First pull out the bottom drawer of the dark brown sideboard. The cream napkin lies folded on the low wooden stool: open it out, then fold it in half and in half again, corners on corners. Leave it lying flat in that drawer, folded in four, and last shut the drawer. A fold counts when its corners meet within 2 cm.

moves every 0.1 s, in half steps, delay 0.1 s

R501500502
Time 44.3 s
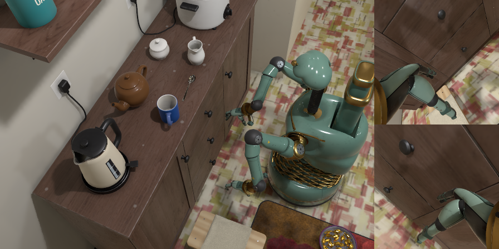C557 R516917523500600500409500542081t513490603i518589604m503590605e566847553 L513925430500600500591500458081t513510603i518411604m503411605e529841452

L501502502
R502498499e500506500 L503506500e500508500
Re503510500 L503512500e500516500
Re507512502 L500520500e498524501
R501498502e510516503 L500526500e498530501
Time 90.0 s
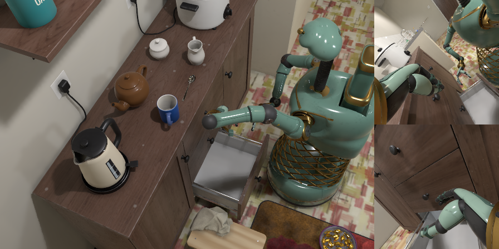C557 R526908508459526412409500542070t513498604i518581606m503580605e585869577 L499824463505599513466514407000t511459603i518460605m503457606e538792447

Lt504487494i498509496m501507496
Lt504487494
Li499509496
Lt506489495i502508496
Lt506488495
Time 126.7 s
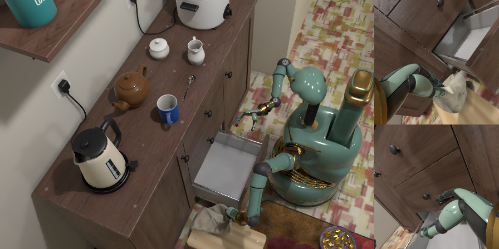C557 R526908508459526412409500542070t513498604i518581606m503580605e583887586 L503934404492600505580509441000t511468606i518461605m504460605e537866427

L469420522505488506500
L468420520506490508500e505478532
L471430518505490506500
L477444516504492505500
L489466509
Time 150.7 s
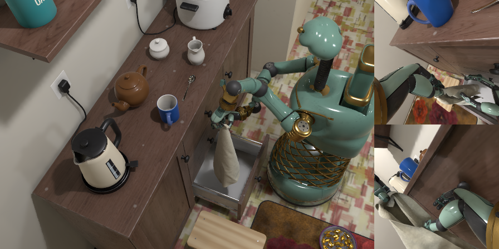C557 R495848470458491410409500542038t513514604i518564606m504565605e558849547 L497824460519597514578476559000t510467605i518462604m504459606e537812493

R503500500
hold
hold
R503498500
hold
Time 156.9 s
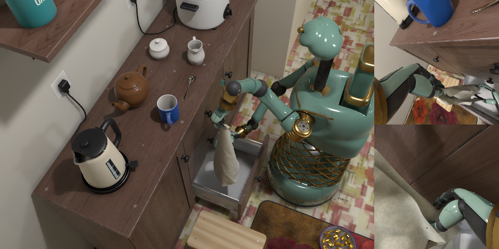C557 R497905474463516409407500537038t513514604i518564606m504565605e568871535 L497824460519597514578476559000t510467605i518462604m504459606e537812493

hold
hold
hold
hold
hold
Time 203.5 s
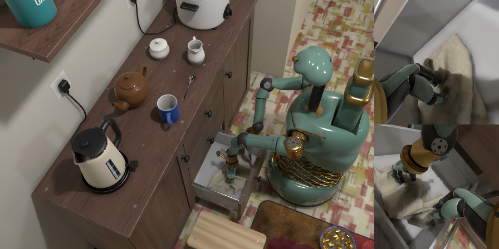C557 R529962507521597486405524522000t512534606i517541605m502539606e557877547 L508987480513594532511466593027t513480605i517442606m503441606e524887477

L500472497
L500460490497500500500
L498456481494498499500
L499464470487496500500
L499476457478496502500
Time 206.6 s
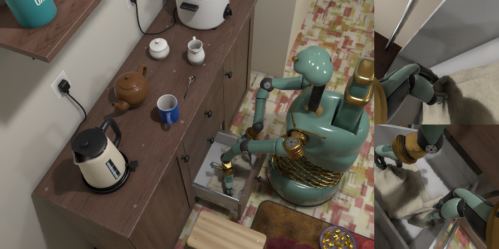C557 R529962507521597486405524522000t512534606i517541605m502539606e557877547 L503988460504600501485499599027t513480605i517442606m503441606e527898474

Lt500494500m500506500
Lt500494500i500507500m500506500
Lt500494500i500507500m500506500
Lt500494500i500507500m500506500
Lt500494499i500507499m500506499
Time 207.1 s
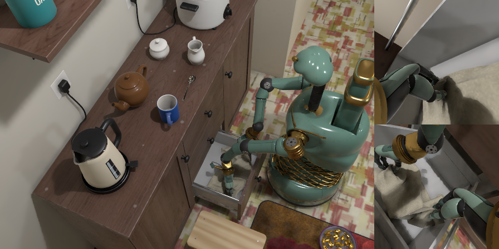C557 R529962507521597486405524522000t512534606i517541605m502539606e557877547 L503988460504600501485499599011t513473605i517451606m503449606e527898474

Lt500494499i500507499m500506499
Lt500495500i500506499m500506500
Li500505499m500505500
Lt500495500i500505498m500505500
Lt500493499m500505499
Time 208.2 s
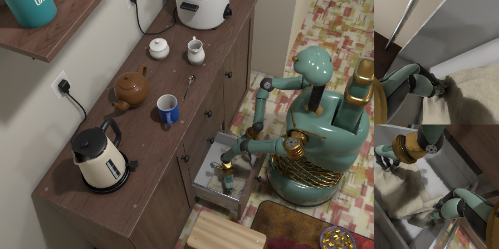C557 R529962507521597486405524522000t512534606i517541605m502539606e557877547 L503988460504600501485499599000t513466605i519458605m504459606e527898474

Lt501483494i495509496
hold
hold
Li497511495m501507497
hold
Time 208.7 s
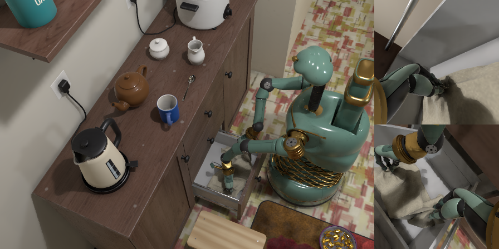C557 R529962507521597486405524522000t512534606i517541605m502539606e557877547 L503988460504600501485499599000t511465605i518458605m503459606e527898474

L502494499498500501500
L503484495496502501500
L505472493492506499500
L505462491489510499500
L507456489486510498500
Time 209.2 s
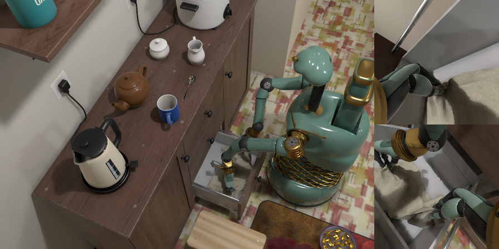C557 R529962507521597486405524522000t512534606i517541605m502539606e557877547 L504984459504600497488504599000t510465605i517458605m503458606e526894475

L507458489486508498500
L505468491489506499500
L502478493493506498500
L502486496496504498500
L502492499
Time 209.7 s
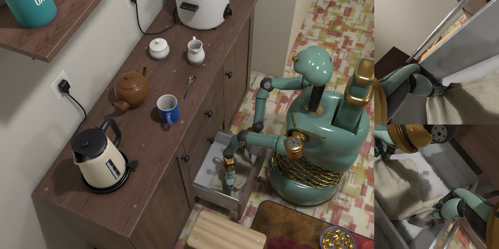C557 R529962507521597486405524522000t512534606i517541605m502539606e557877547 L505975456505599487495513599000t510466605i517459605m503458607e524886479

L503496500498500501500
hold
hold
hold
L502500499
hold
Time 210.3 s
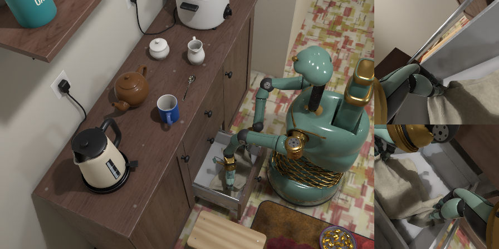C557 R529962507521597486405524522000t512534606i517541605m502539606e557877547 L505975456504599486495514599000t510466605i517460605m503458607e524885480

hold
hold
L500498513504504499500
L497498528510506500500
L495500542514510502500
L495502552517514502500
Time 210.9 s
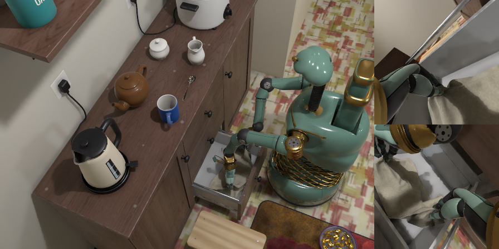C557 R529962507521597486405524522000t512534606i517541605m502539606e557877547 L504975459504599490497510599000t510466605i517460605m503458607e524884480

L495506555518514501500
L494514553518514501500
L494522551517514502500
L497526548515512503500
L497524541514510502500
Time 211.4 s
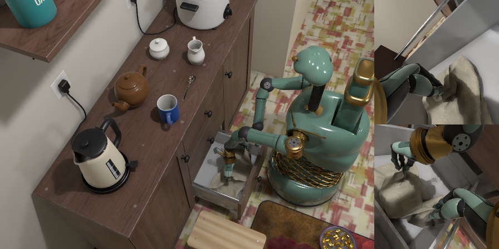C557 R529962507521597486405524522000t512534606i517541605m502539606e557877547 L503978474503600505510495599000t509466605i517460605m503458607e526884483

L496520531511508501500
L499514521507506502500
L501508514504504502500
L502502506503502500500
hold
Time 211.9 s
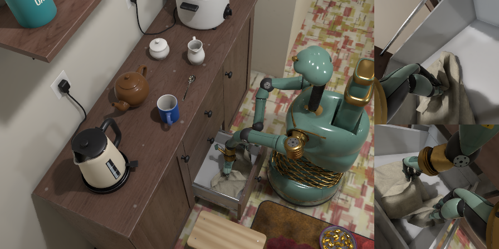C557 R529962507521597486405524522000t512534606i517541605m502539606e557877547 L502983482503599513517486598000t509466605i517460605m503458607e528889483

L500498500
hold
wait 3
L499502506504500499500
L497504512510502500500
L495506519514504499500
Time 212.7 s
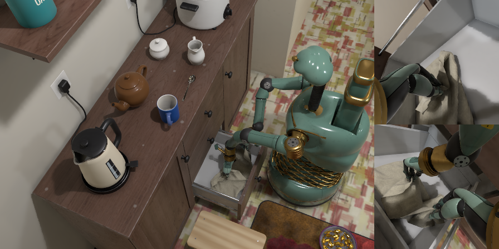C557 R529962507521597486405524522000t512534606i517541605m502539606e557877547 L502984483503599515517484597000t509466605i517460605m503458607e527889483

L496508524516504498500
L497508522516502498500
L496506518513502497500
L497504512509502498500
L501502507506502501500
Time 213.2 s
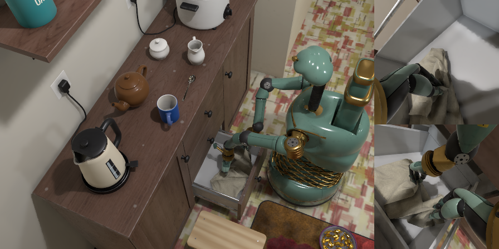C557 R529962507521597486405524522000t512534606i517541605m502539606e557877547 L500986489506596528519471594000t509466605i517460605m503458607e527891481

L502500503503500500500
L501498502
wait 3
Lt505485494i500507497m500506496
Lt504496498i501498500m500497498
Lt504508499i501487501m500492497
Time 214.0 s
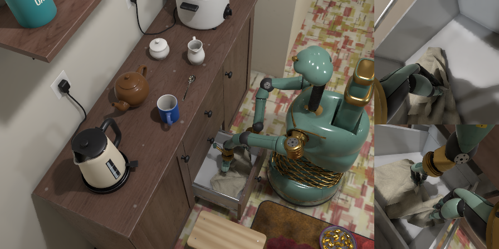C557 R529962507521597486405524522000t512534606i517541605m502539606e557877547 L500986490507595531520469593000t509466605i517460605m503457607e527891480

Lt504513499i501484501m501488499
Lt503515500i500483500m501487500
Lt500508500i500491500m500492501
Li500497500
Lm500499500
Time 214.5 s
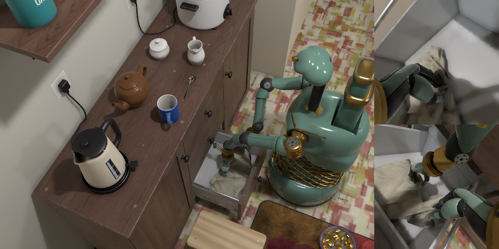C557 R529962507521597486405524522000t512534606i517541605m502539606e557877547 L500986490507595531520469593024t513479604i518442605m504443605e527891480

L502496499
L502494499
L500488497
L501478492
L502466483
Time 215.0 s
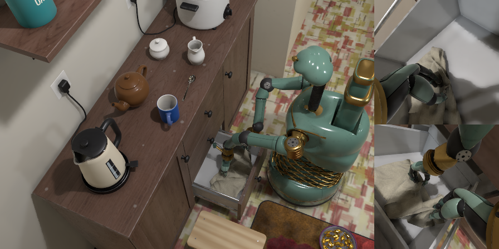C557 R529962507521597486405524522000t512534606i517541605m502539606e557877547 L500984490506595531520469593025t512479604i518442605m504442605e526890480

L501456476496500498500
L504456466489496499500
L508464458483492498500
L509474457480492498500
L509480463482494496500
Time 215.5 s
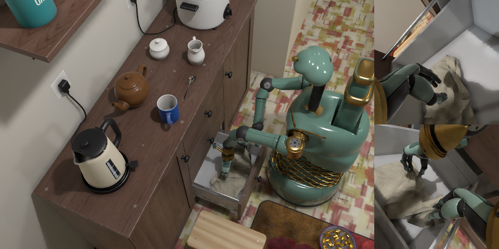C557 R529962507521597486405524522000t512534606i517541605m502539606e557877547 L501974481507597523516477596025t512479604i518442605m504442605e523878480

L506484472486496498500
L505490481492496499500
L504494489494498499500
hold
hold
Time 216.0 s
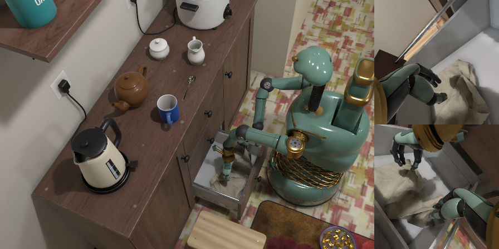C557 R529962507521597486405524522000t512534606i517541605m502539606e557877547 L502971475507599513512486598025t512479604i518442605m504442605e522875480

hold
R506498501498498501500 L501504512t500496500i500505500m500505500
R510496500497494505500 L503508523500502503500
R514496499495492509500 L507512535498504504500t500496500i500505500m500505500e518524529
R518494496493490511500 L509516544497504505500t500499500i500502500m500501500
R520494497493488511500 L510518548497504505500t501495499i500504499m500502499
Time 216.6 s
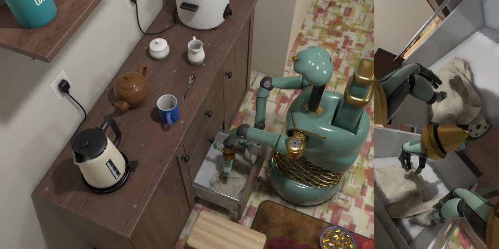C557 R530961507518597484404521518000t512534606i517541605m502539606e557877549 L502973479506599512514487598017t513476604i518447606m504447605e524878483

R520494497491488512500 L509516547497506505500t501500500i500501500m500501500
R516494498493490511500 L508514539t500495499i500504499m500502499
R513494497495492507500 L506510531498502504500t500500501i500499500m500499500e511532504
R509496498497494505500 L505506522500502503500m500499500
R506498498 L503504513500502503500
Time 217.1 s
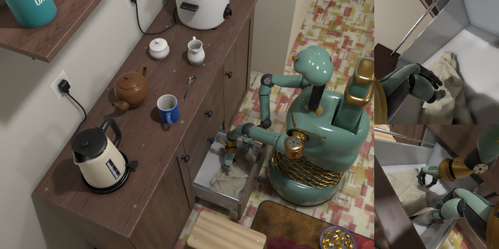C557 R534960506511597480401513507000t512534606i517540605m502539606e558878554 L504978490503600509518491598010t513472604i518450605m504449605e530886488

R504500499498498501500 L502502506
hold
hold
hold
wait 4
R500498500 L502502499
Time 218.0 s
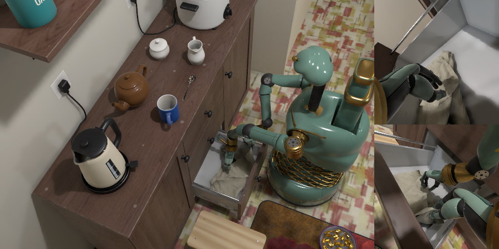C557 R535959506510597479401511505000t511534606i517540605m502539606e559878555 L504978492502600509519491598013t513473605i518448605m504448605e531888489

Re498500501 L502510499e502516499
Re498502501 L502520499e500524500
Re500504503 L502524499e499528498
Re500504503 L500522500e499528498
R502500499 L500516500e502522499
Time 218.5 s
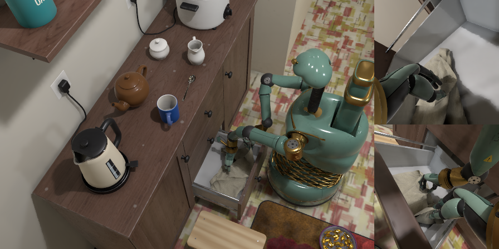C557 R535959506510597478401511505000t511534606i517540605m502539606e558878556 L505983492502600509519491598013t513473605i518448605m504448605e531892488

L502508499
hold
hold
R501502502
hold
hold
